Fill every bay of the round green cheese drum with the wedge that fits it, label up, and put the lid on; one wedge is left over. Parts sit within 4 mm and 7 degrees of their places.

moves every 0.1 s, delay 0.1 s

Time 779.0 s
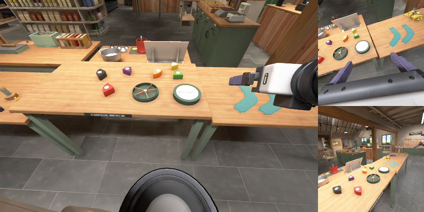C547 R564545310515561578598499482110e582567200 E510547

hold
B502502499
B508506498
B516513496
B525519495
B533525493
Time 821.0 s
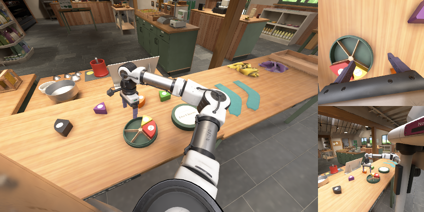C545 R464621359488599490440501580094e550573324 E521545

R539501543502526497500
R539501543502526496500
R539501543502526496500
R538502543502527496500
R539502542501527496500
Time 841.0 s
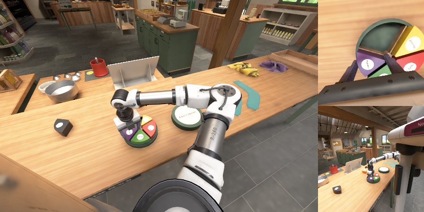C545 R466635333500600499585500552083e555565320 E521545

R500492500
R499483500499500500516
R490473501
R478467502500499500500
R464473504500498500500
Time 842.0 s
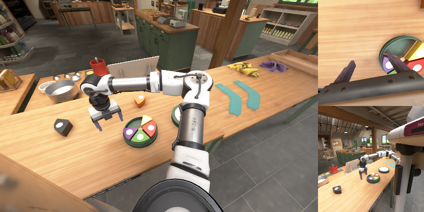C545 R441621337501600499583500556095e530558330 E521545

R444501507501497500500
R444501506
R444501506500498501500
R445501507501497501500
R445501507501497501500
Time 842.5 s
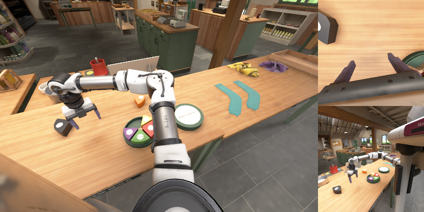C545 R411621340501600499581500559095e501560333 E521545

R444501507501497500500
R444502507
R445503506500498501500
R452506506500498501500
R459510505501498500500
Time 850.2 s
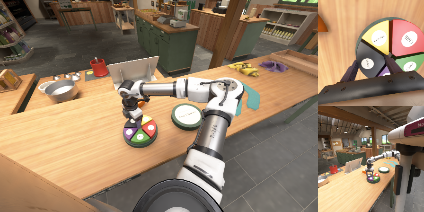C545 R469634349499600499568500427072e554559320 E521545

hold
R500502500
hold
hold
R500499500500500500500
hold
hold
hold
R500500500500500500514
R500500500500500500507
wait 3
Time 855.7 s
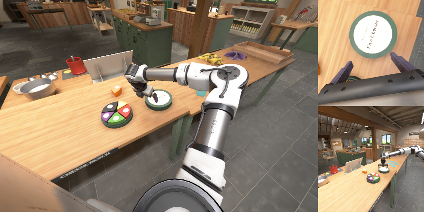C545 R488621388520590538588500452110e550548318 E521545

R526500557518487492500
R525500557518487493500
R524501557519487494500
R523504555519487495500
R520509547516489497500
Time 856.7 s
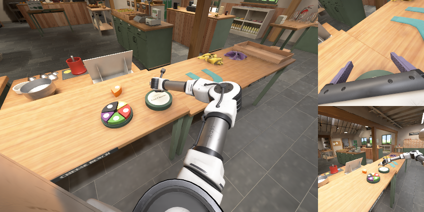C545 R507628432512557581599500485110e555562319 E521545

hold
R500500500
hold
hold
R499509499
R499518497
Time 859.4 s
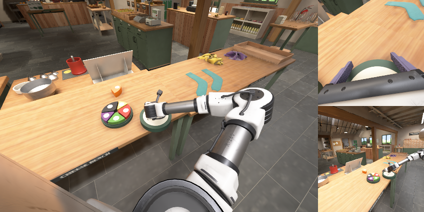C545 R501635386512561578599500485110e569560308 E521545

R501492501
R502482501500500501460
R506472494503497506460
R512471484505494513460e533493459
R519479473506491521500e552508434
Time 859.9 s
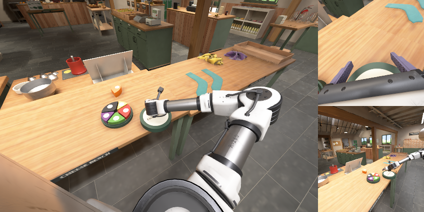C545 R503629385509561579599504486110e573557304 E521545

R522490464506488528460e558531413
R524496459504486531462e552550398
R522496458501485531500e536545398
R520495460497485530500e518511415
R517496462494484529500
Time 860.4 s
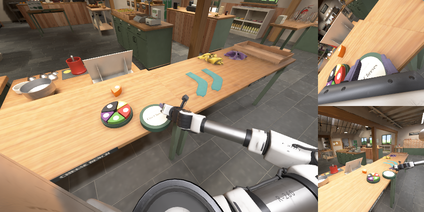C545 R512622369471550581589545504058e596571260 E521545

R517499464491485529500
R518500465488486528500e484429499
R515509471486488528500e488459515
R508522479484492529500
R502531490485496527500
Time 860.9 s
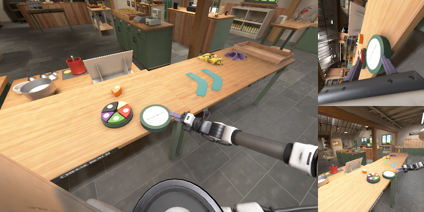C545 R521622349427532561548587512056e594549248 E521545

R497534498487500522500
R495529501491502516500
R496521502494502511500
R498512502496501506500
R499505501
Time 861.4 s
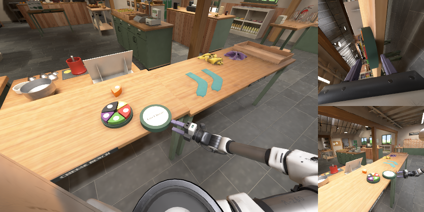C545 R520636347418514556513599494056e596564256 E521545

hold
hold
hold
R494500504500500500493
R488500507
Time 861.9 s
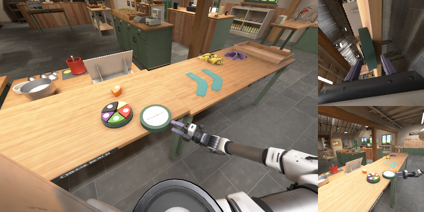C545 R520637347418514556511599492056e596565257 E521545

R486500508e500509506
R488500507e500508505
R493500504e500505503
Re500501501
hold
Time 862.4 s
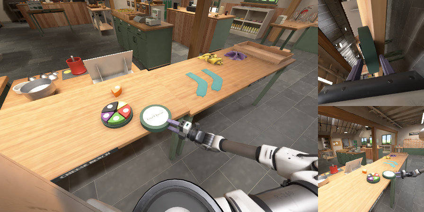C545 R515638350418514556511599492049e596568260 E521545

R500500500500500500475
R500500500
hold
hold
hold
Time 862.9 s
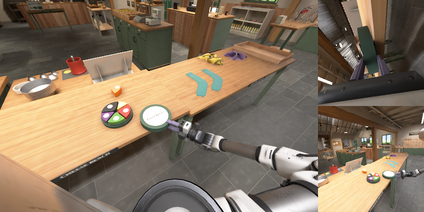C545 R515638350418514556511599492035e596568260 E521545

hold
R500499500
R500492500
R500483500
R500473500
R499467500e498475490
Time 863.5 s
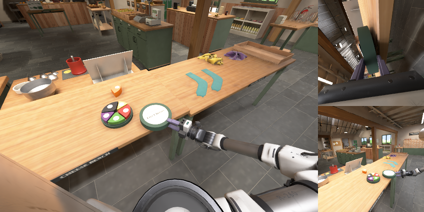C545 R515633350418514556511599492034e596565259 E521545

R497463500e496473491
R493462501e495473492
R480466503500499500500e495481499
R466473505
R455484506500498499500
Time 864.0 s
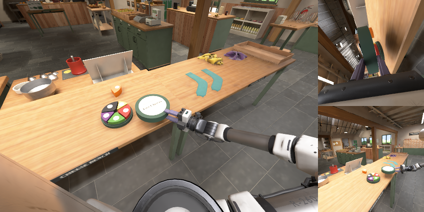C545 R509615351418515555512599491034e594552256 E521545

R450493506500498499500
R448499507500498499500e503539525
R448500507500498500500e503551525
R448500507499498500500e498562527
R448501507499498499500e493571526
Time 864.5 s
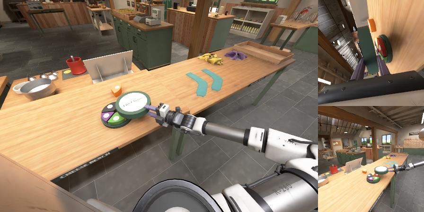C545 R483612355416517552514599491034e594565267 E521545

R452501507e486575526
R456500507500499499500e481571524
R463502506e478559521
R470503505500499500500e479543518
R479504503e485527512
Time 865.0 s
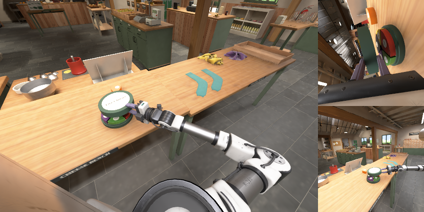C545 R460613358415519549517598491034e587599281 E521545

R486505501e489517508
R494503501500500500500e495509503
R498501501
R500500500
hold
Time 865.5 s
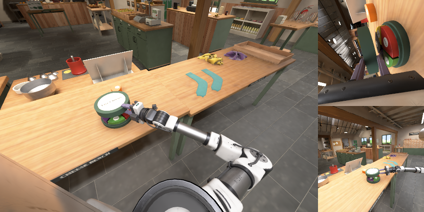C545 R454614359415519549517598491034e582608285 E521545

hold
R500499500
R500497500
R499497500498500495500
R498500500494500487500e500467520
R497502499493500485500
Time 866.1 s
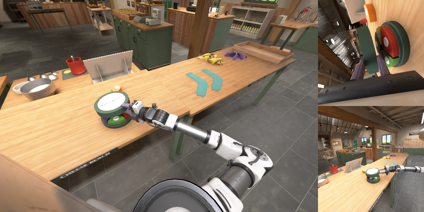C545 R454614359415522548519598489034e582606286 E521545

R498502499
R499503500499500498500
R500505500
R500505500
R500505500
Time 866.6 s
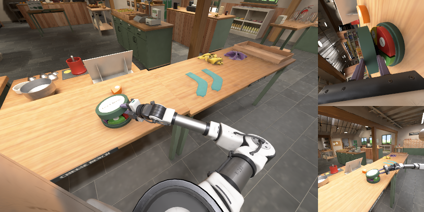C545 R453615359419537546533593483034e582597292 E521545

R500505500
R500505500
R500505500
R500506500
R501506500
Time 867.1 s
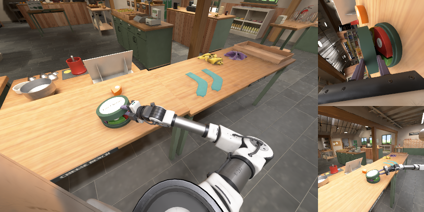C545 R453618359419537546533593483034e582599291 E521545

R501505500
R500505500
R500505501
R500505500
R501503499
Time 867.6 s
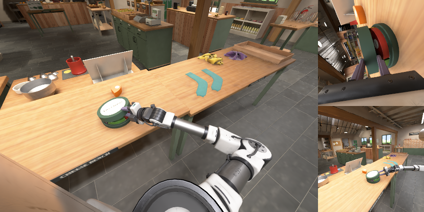C545 R454621359419537546533593483034e581602290 E521545

R502502499
R503501499
R503501499
hold
hold
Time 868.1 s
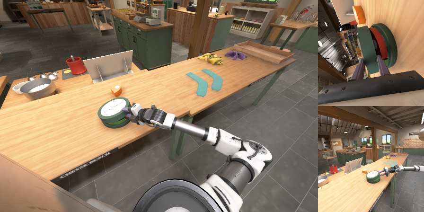C545 R454622358419536546532593484034e582603289 E521545

hold
hold
hold
R500500500500500500500
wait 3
R501500500500500500514
R500500500500500500507
hold
hold
R501499500
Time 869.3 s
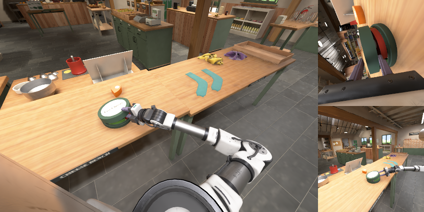C545 R454622359419536546532593483041e582603289 E521545

R502499499
R503500499499500499500
R502503499
R501505499
R500507500
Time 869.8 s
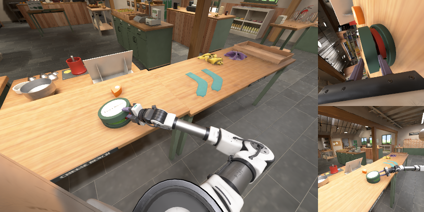C545 R455623358419537546533593483041e582601289 E521545

R500507500
R500507500
R501507499
R502506499
R503504498
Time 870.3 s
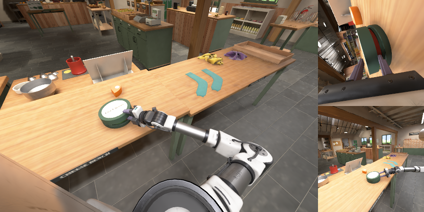C545 R455627358419537546533593483041e582604288 E521545

R504502498
R506498496e506492495
R509492495e508485494
R505485497500500499504e505483500
R492478505498500497500e495481518
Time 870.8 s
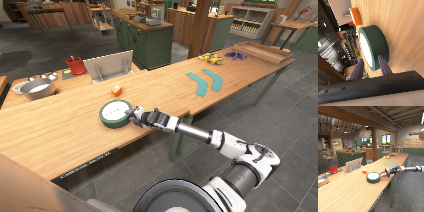C545 R458626356419537546532593483041e584601285 E521545

R476478514496500494500e481481538
R462488522495500492497e467483552
R456498525494500491500e460485554
R459503523494501491500e458485548
R467503519496501493507e464485536
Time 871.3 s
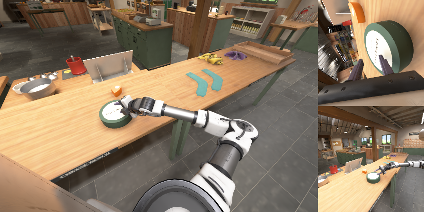C545 R445619364424549543543587476045e573592304 E521545

R476503514497501495500e474489524
R485502509498500497500e481494515
hold
R499500501
hold
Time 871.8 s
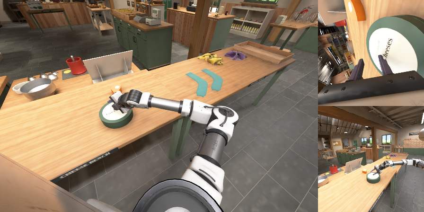C545 R434620371429557540550582472042e561587316 E521545

hold
hold
R500505499
R499509498
R499510499
R500508500
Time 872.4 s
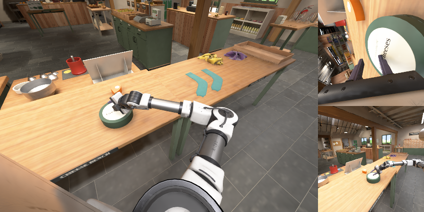C545 R434622370428557540550582472042e561589316 E521545

R500508500500500499500
R500510500
hold
hold
hold
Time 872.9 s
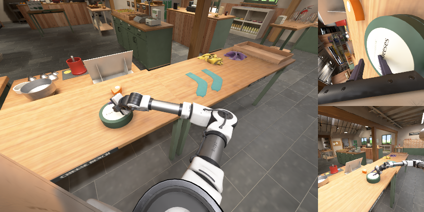C545 R434623371428556541549583473040e561590316 E521545

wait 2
R500500500
R500488500499500499540e501485502
R505471497499500499540
R512457493500500499540
R524457487500500500540
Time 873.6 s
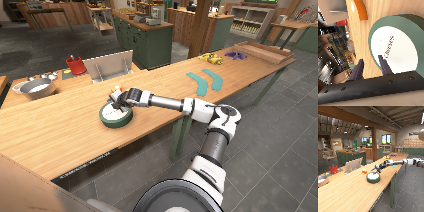C545 R435615369429557540550582472042e562585316 E521545

R532465482500500500540
R535473481500500500540
R530479482500500500540
R523486487e519491479
R515491492e513491485
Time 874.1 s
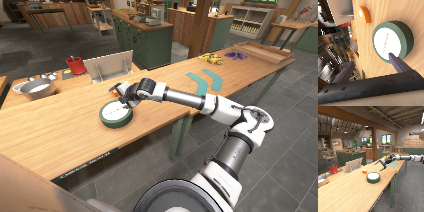C545 R450599361429557541550582472105e575576305 E521545

R508495496e505496493
Re503499497
hold
hold
hold
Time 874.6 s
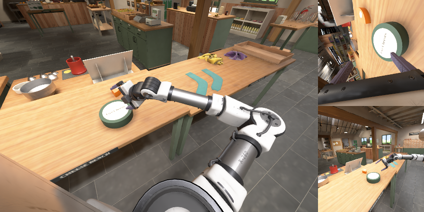C545 R453597359429557541550582472109e578573301 E521545

hold
hold
hold
hold
hold
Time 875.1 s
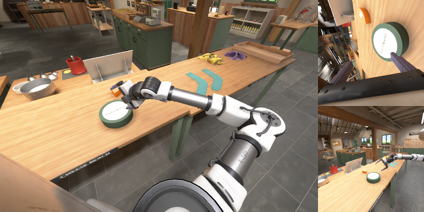C545 R453597359429557541550582472109e578573301 E521545

hold
hold
hold
hold
hold
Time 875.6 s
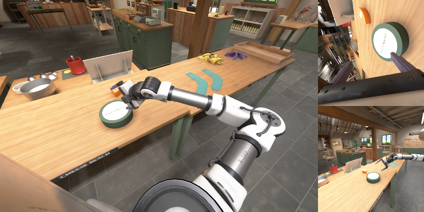C545 R453597359429557541550582472109e578573301 E521545

done
